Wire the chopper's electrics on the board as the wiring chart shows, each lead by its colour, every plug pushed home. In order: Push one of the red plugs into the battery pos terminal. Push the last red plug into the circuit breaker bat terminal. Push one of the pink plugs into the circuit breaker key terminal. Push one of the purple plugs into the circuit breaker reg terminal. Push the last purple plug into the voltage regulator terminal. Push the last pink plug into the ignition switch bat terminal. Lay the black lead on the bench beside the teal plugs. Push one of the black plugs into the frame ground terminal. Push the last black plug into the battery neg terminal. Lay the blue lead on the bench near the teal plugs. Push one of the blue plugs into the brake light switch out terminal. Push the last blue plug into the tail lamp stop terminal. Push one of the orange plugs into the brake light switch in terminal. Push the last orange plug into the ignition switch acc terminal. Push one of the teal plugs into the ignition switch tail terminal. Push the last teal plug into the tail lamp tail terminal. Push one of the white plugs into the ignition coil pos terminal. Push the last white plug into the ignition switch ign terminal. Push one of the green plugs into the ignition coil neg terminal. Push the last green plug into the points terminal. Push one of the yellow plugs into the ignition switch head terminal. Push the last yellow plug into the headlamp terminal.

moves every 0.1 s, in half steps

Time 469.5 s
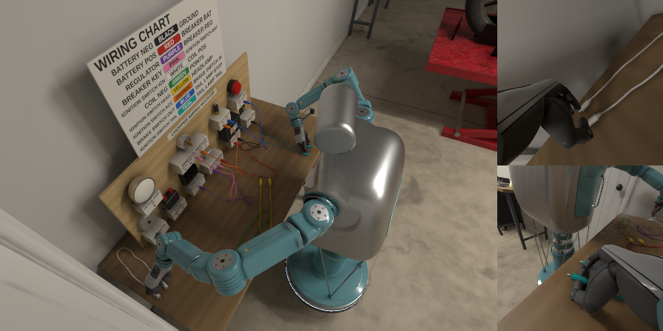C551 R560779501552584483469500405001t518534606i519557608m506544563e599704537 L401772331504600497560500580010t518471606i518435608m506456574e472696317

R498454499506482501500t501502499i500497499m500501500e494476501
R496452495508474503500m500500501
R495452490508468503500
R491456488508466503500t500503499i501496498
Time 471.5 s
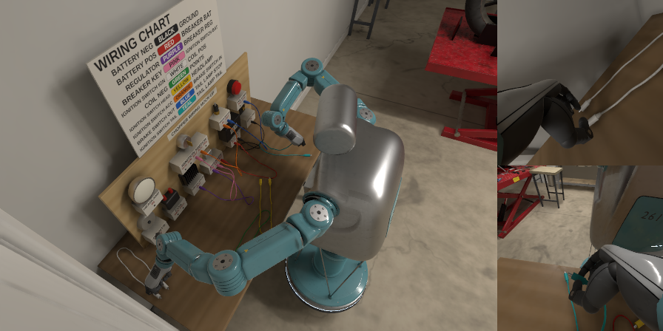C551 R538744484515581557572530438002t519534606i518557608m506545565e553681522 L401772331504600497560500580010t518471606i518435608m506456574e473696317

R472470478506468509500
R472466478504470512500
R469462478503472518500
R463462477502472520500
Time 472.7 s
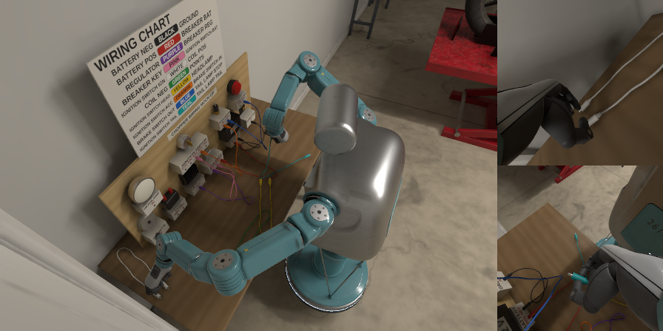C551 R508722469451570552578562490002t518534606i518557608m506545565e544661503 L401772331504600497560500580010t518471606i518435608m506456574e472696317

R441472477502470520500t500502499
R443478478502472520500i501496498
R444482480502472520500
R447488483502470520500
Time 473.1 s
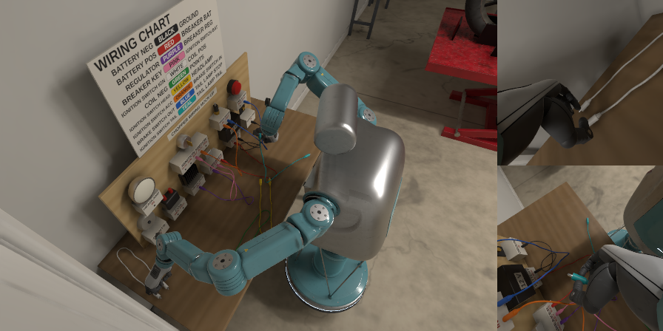C551 R493715463430560539567574508002t518534606i519557608m506545565e542660500 L401772331504600497560500580010t518471606i518435608m506456574e472696317

R448494484500470519500
R451498484497470517500
R453502480494468513500
R454508479495466508500t501503499
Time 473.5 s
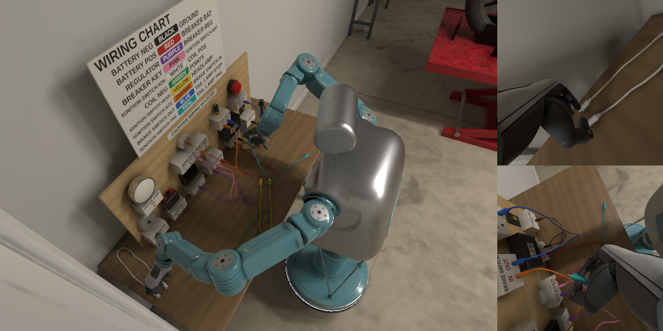C551 R482715458417551520555581520002t518534606i519557608m506545565e541662501 L401772331504600497560500580010t518471606i518435608m506456574e472696317

R452514479493466507500t500502499m500500499
R451518481493466507500i500497498
R451520481492466509500t501503499i501496498
R452520482492466509500i501495498
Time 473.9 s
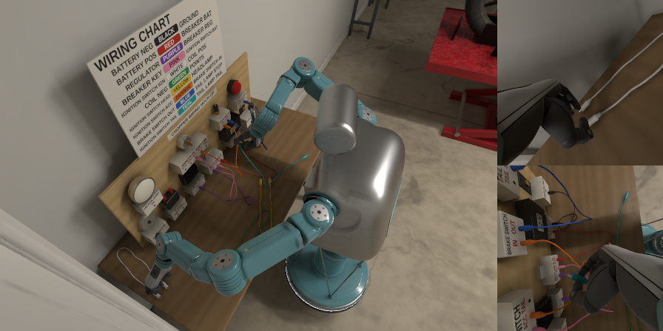C551 R471718453412547496544585529002t518534606i519557608m506545564e540668503 L401772331504600497560500580010t518471606i518435608m506456574e472696317

R454518483493466507500t501504498i501495497m500500499
R454520488493468507500t501505498i501494497
R452520494492468509500t501506497
R451516500493466507500i501494497
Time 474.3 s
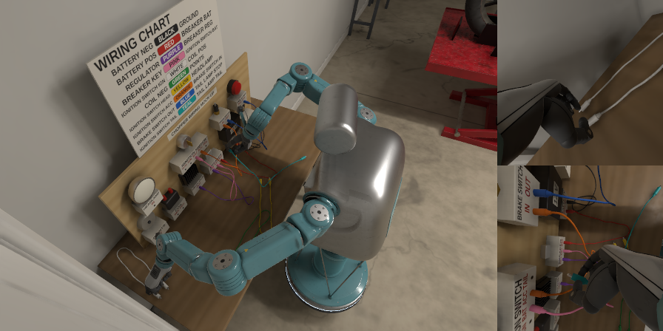C551 R462721449413542475533588533002t518534606i519557607m506545563e539676506 L401772331504600497560500580010t518471606i518435608m506456574e472696317

R450510504495468508500t501507497i501493497
R448506512495474508500
R447502521496482507500
R455502524498490503500
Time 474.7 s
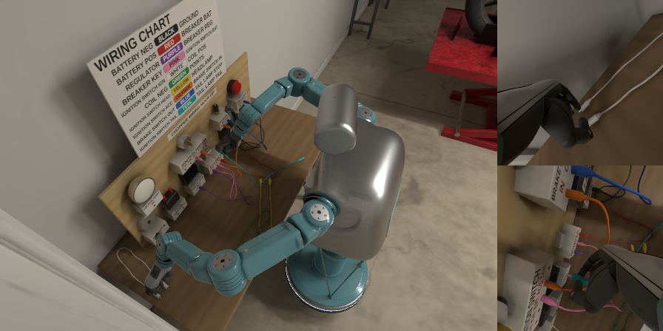C551 R450723451418536455521591535001t518534606i519557608m506545563e538683508 L401772331504600497560500580010t518471606i518435608m506456574e472696317

R465502518t501506498i501494497
R479500511500500500500t500504499i500496498
Rt501503499i500497498
Rm500500501
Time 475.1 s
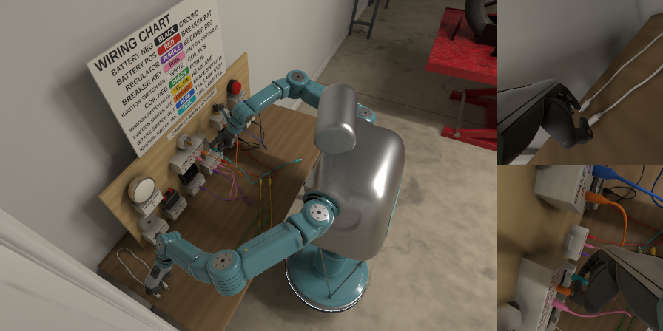C551 R445723454419535453520591535002t518534606i519557608m506545563e537684507 L401772331504600497560500580010t518471606i518435608m506456574e472696317

hold
Rm500500502
hold
hold
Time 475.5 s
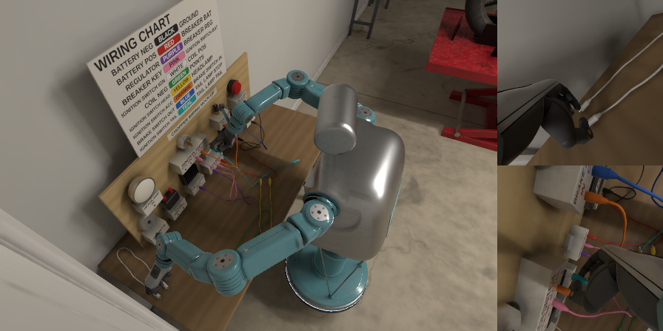C551 R445723454419535453520591535002t518534606i518557608m506545565e537684507 L401772331504600497560500580010t518471606i518435608m506456574e472696317

hold
hold
hold
hold
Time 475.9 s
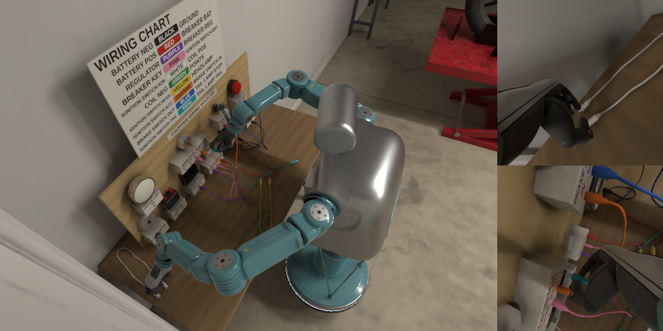C551 R445723454419535453520591535002t518534606i518557608m506545565e537684507 L401772331504600497560500580010t518471606i518435608m506456574e472696317

hold
hold
hold
hold
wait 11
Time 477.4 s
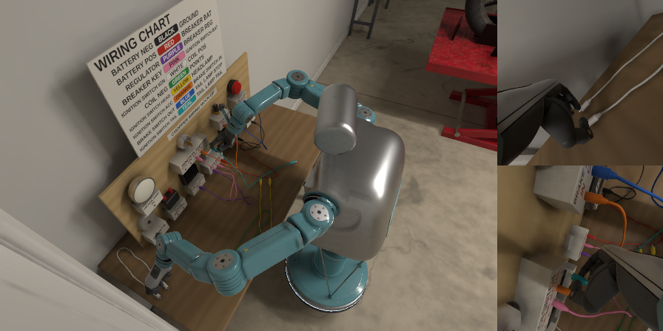C551 R445723454419535453520591535002t518534606i518557608m506545565e537684507 L401772331504600497560500580010t518471606i518435608m506456574e472696317

hold
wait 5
R497500501499498497500
R494500501498496496500t500505498i501496499
R493502500498496496500i501495498m500500499
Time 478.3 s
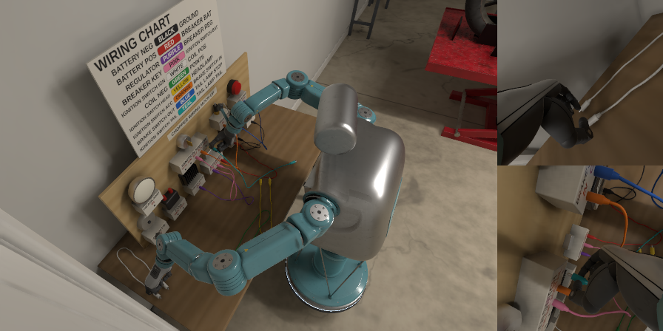C551 R445723454420536452520591535002t518534606i519557608m506545565e536685507 L401772331504600497560500580010t518471606i518435608m506456574e472696317

R492502502498498496500m500500498
R493502503498496496500
R493502503
R493502503498498499500
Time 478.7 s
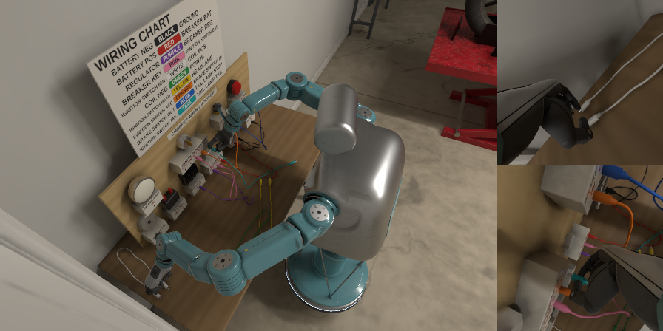C551 R443724454422537450522591534002t518534606i519557608m506545563e536686506 L401772331504600497560500580010t518471606i518435608m506456574e472696317

R492500505
R492500505
R491500504
hold
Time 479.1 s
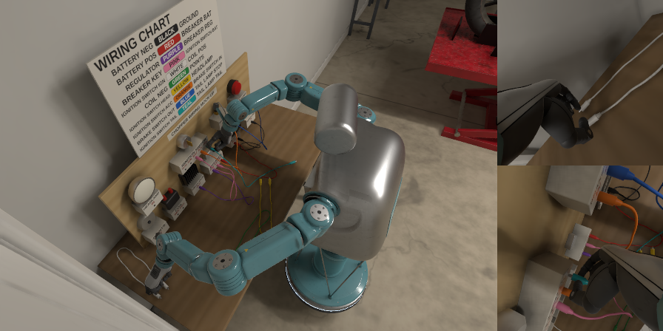C551 R442724455423537449522591534002t517534606i519557608m506545563e535686505 L401772331504600497560500580010t518471606i518435608m506456574e472696317

R496500502
Rt502506497i501494497
Rt502507496i501493496
Rt502508496i502492496
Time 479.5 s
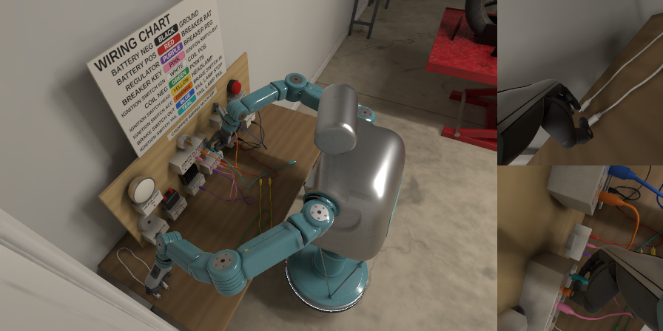C551 R442724455422537449522592534001t518535606i518557608m506545563e535686505 L401772331504600497560500580010t518471606i518435608m506456574e472696317

Rt502509496i502491496
R498500503t502512494i502488493
R494500506t503519489i503482488
R491498506t503520488i502481486
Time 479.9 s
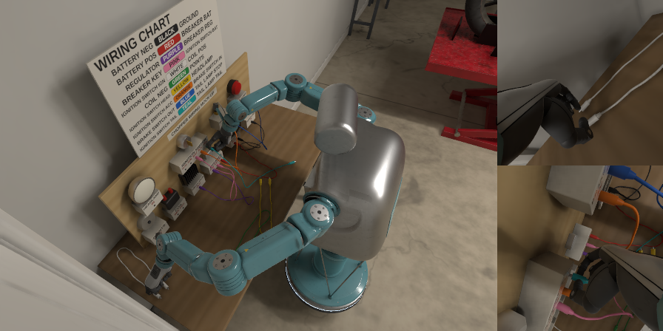C551 R442724455423538449522591534000t518535605i522557608m506545563e535687505 L401772331504600497560500580010t518471606i518435608m506456574e472696317

R490498508i501481487
R489500510
R488500511i504481488
R485498512
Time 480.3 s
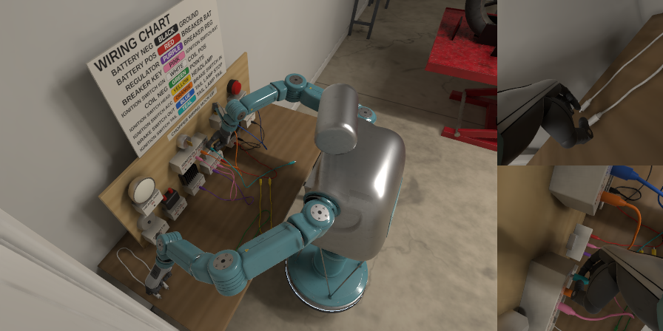C551 R441724455423538449522591534000t516536605i519556607m506545563e534687505 L401772331504600497560500580010t518471606i518435608m506456574e473696317

R484498514
R484498514
hold
hold
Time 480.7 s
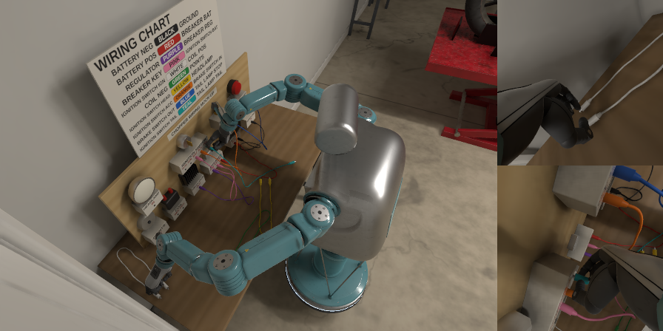C551 R440724456423537449522592534000t515537604i519556607m506545563e534687504 L402772331504600497560500580010t518471606i518435608m506456574e472696317

hold
R488498509
R486496508
R483496508
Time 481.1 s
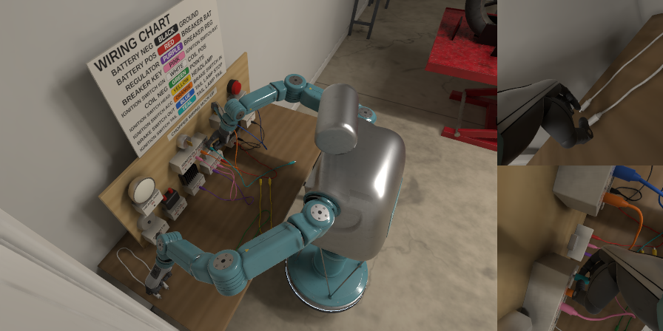C551 R440724455423538449522591534000t515537604i519556607m506545563e534687504 L402772331504600497560500580010t518471606i518435608m506456574e472696317

R482498510
hold
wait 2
R490498508
R497496505
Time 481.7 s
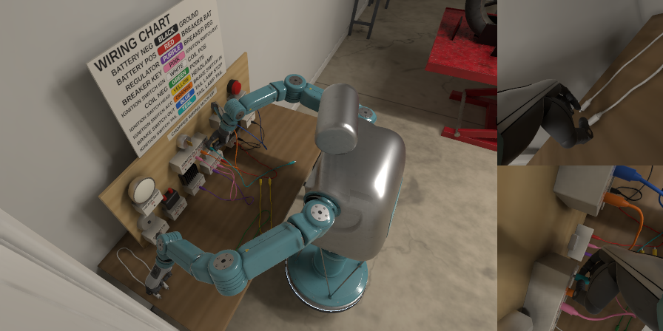C551 R440724455423538449522591534000t514537604i519556607m506545563e534687504 L402772331504600497560500580010t518471606i518435608m506456574e472696317

R502496501
R506496499
R510496495
R513498494
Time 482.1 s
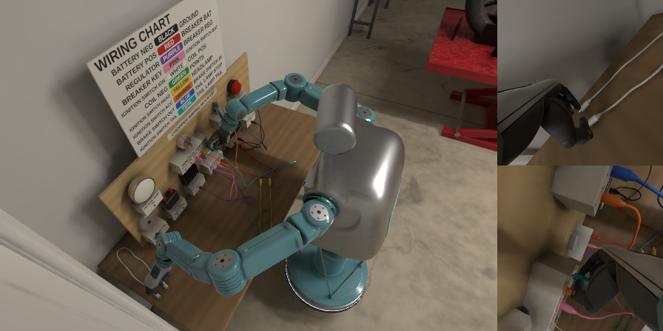C551 R441723455422537449522592534000t517537605i519556608m506545563e535686505 L401772331504600497560500580010t518471606i518435608m506456574e472696317

hold
R506498499t502517490i504482488m500501499
Rt501513493i503486491
Rt501509496i502489494m500501498
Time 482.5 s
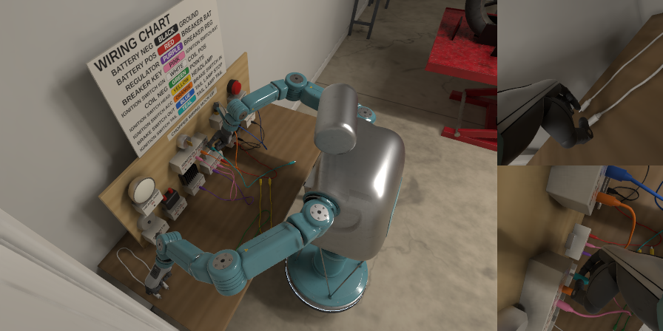C551 R442723455422537449522592534000t516537605i519556608m506545562e535686506 L401772331504600497560500580010t518471606i518435608m506456574e473696317

Rt502507497i502490495m500500499
hold
Ri502490494m500500501
hold
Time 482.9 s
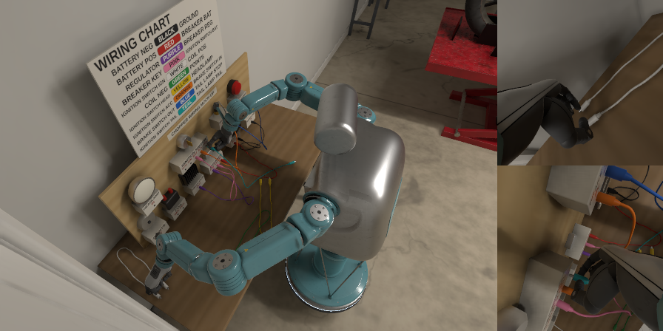C551 R442723454422537449522592534000t516536605i519556608m506545562e535686505 L401772331504600497560500580010t518471606i518435608m506456574e472696317

hold
hold
hold
hold
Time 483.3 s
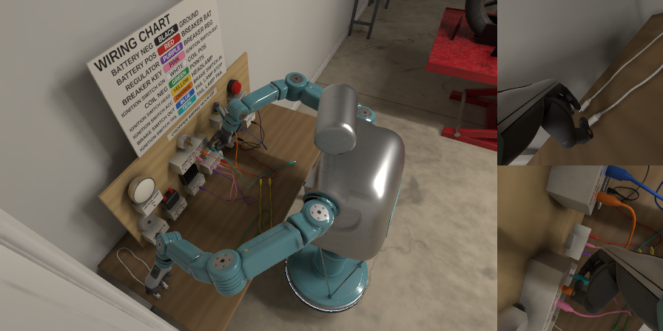C551 R442723454422537449522592534000t516536605i519556608m506546562e535686505 L401772331504600497560500580010t518471606i518435608m506456574e472696317

hold
hold
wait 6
Rt501508496
R500500500502504501500
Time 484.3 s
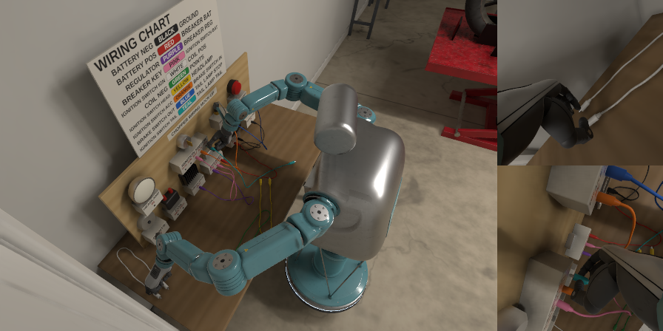C551 R442723454422537449522592534000t516536605i519556608m506546562e535686505 L401772331504600497560500580010t518471606i518435608m506456574e472696317

R500498500502506504500
R501498498503508507500t501507497i502491495
R502498501503508507500i502492495
R496498502502506504500i501492495
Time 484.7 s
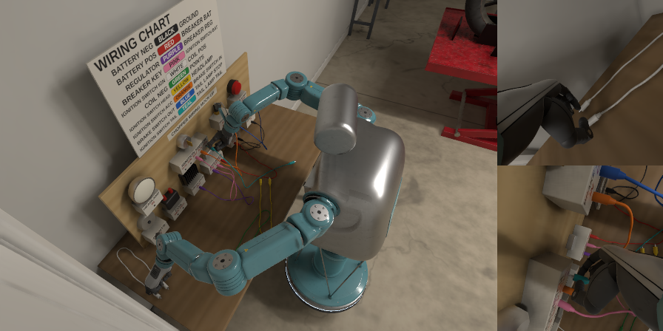C551 R442723455418535454520592535000t515536605i520556608m506546562e535685506 L401772331504600497560500580010t518471606i518435608m506456574e472696317

R493500503
R492502502
R493502503
hold
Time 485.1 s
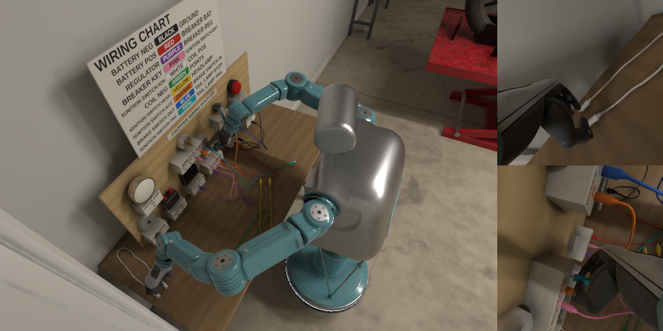C551 R441723455418535455520592535000t514536605i519556608m506546562e535685505 L401772331504600497560500580010t518471606i518435608m506456574e472696317

Ri502491495
Rt503509496i502490493
Rt503511495i502488492
Rt503513494i503486491
